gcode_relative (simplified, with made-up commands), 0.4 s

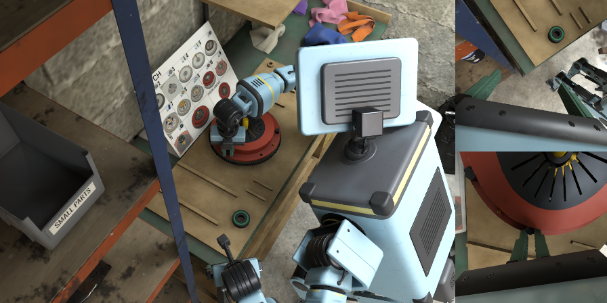R 530 47 71, 0 0 -100, -86 -51 0, 14. L 289 398 154, 33 -35 -88, -72 -70 0, 110. Base. Camera 89 724 1237, 31 -48 -82, -84 -55 0

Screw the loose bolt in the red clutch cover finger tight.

T1 G91 G1 X2.0 Y0.7 Z0.9 A0.0 B0.0 C-14.8 S0.0
